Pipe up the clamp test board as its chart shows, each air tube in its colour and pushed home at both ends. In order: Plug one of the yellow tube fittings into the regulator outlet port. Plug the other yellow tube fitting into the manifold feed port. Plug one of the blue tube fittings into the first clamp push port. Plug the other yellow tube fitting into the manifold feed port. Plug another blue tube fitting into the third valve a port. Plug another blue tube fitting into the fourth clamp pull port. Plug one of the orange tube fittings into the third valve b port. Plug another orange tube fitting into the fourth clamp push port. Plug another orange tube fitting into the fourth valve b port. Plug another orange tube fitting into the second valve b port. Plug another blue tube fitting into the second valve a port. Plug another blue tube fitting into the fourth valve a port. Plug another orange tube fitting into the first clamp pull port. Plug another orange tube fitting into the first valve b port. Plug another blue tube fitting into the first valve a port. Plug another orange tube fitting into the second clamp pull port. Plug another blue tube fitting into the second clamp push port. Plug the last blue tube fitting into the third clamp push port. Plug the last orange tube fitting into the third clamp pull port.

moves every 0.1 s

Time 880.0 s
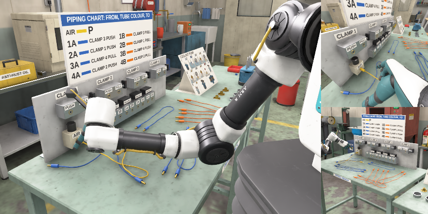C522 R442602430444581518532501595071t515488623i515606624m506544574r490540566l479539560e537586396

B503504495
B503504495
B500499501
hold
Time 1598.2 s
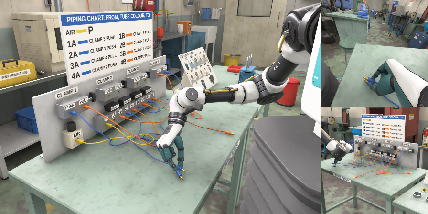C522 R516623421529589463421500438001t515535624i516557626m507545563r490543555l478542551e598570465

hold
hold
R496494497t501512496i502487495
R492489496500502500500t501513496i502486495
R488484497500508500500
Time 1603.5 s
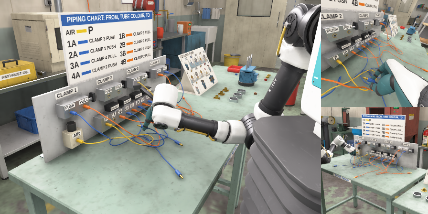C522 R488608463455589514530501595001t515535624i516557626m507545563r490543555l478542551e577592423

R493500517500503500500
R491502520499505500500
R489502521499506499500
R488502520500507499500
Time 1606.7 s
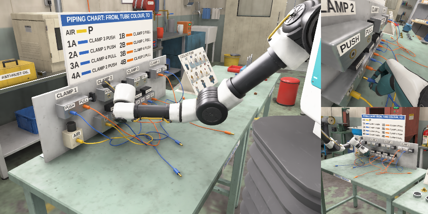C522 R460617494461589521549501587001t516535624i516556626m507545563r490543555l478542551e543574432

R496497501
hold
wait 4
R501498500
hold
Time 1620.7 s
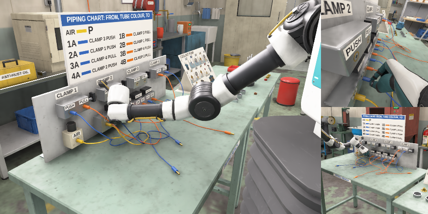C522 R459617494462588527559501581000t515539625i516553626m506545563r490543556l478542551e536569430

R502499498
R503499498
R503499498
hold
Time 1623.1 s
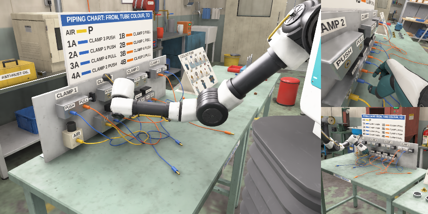C522 R464609491461588527559501581014t515527624i515567625m506544574r490541566l479539560e543574431

R515482490
R508490494
hold
hold
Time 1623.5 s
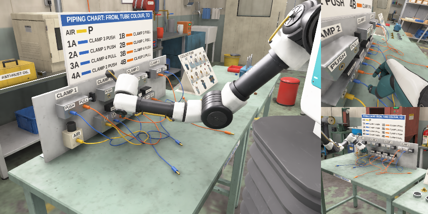C522 R467606489461588527559501581014t515527624i515567625m506544574r490541566l479539560e546577431

hold
hold
R508495497
R514493495500499500500
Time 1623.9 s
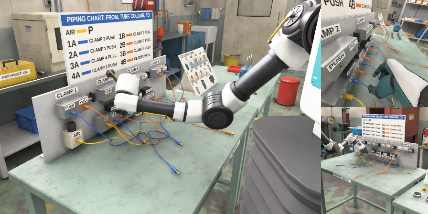C522 R468605488461588527559501581014t515527624i515567625m506544574r490541566l479539560e547577431

R520490493500494498500
R523489492500488497500
R524491492499484496500
R522493493499483495500
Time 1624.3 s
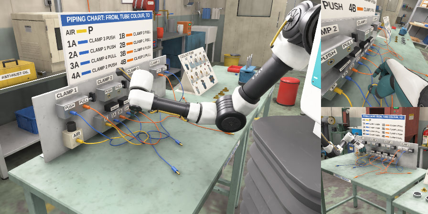C522 R477602485461590520544499590014t515527624i515567625m506544574r490541566l479539560e559582435

R519494493499483495500
R517494493499483496500
R517495493499483496500
R517495493499483495500
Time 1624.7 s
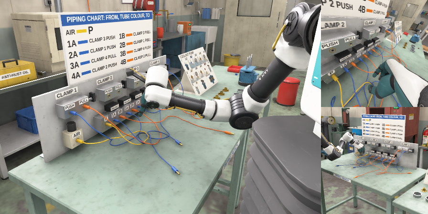C522 R485601482464593509521498598014t515527624i515567625m506544574r490541566l479539560e571584443

R517495493499483495500
R517496494499483496500
R518497494499483496500
R518497494499483495500
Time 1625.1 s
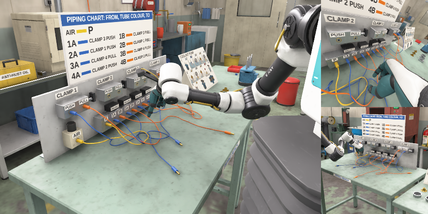C522 R492600480469595500496499600014t515527624i515567625m506544574r490541566l479539560e584580454

R518496494499484496500
R517496494500486496500
R515497494500490497500
R512498495499493498500
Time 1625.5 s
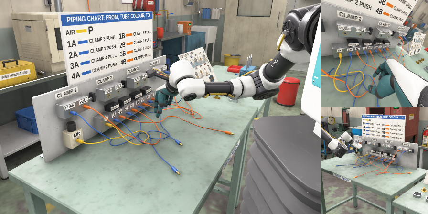C522 R499599478474596495479500598014t515527624i515567625m506544574r490541566l479539560e595567468

R506499496499496499500
hold
hold
hold
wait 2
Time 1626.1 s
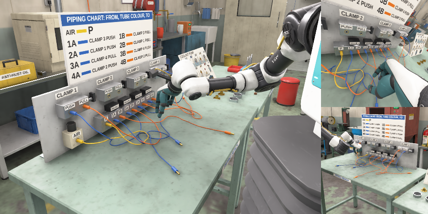C522 R500600477475596493477501597014t515527624i515567625m506544574r490541566l479539560e598561473

hold
R499499499
R498499498
hold
hold
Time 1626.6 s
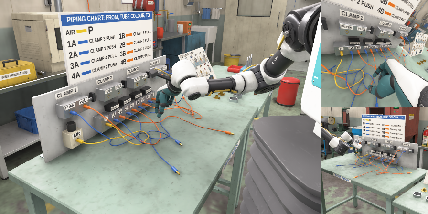C522 R500600477475596493477501597014t515527624i515567625m506544574r490541566l479539560e597563472

R500499499
hold
B500499500
B498496499
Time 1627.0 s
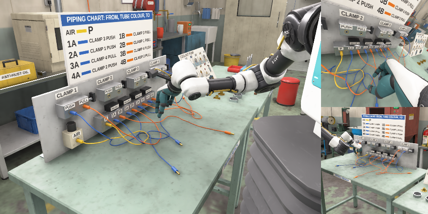C522 R500600477475596493477500597014t515527624i515567625m506544574r490541566l479539560e597562472

B496492497
B493487496
B491483494
B489479493
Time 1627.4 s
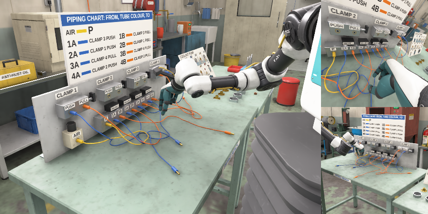C522 R505600485475596494478501598014t515527624i515567625m506544574r490541566l479539560e601562478

B488475492
B486472491
B484469490
B483467489
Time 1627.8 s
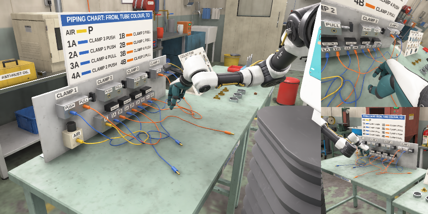C522 R514600500474597495481501598014t515527624i515567625m506544574r490541566l479539560e610562489

B482465488
B481464488
B480462488
B481462488
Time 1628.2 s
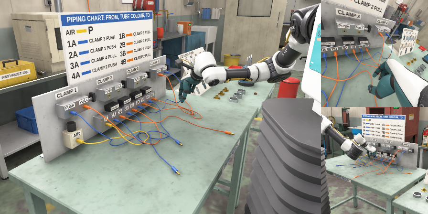C522 R528600520474596495485501599014t515527624i515567625m506544574r490541566l479539560e623562505

B481462488
B481464488
B481464488
B482466489
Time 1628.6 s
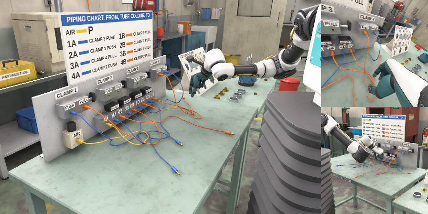C522 R542600538474596496488501599014t515527624i515567625m506544574r490541566l479539560e636562520

B484468490
B485471490
B487474491
B489477493
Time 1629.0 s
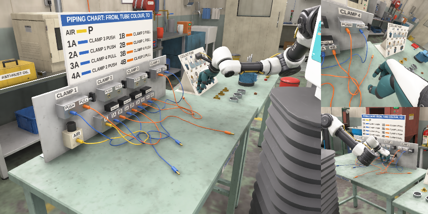C522 R553600553474596497491501600014t515527624i515567625m506544574r490541566l479539560e647562532

B490481494
B492486495
B495489496
B497494498
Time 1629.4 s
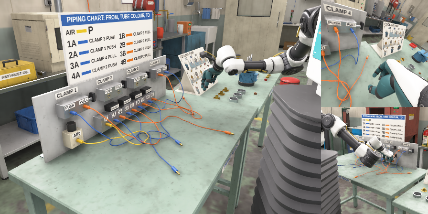C522 R559599559474596497492501600014t515527624i515567625m506544574r490541566l479539560e653562538

hold
hold
hold
hold
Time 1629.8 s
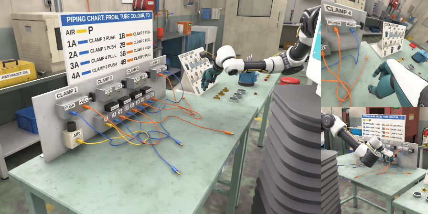C522 R558599559474596498492500600014t515527624i515567625m506544574r490541566l479539560e654562538

hold
hold
hold
hold
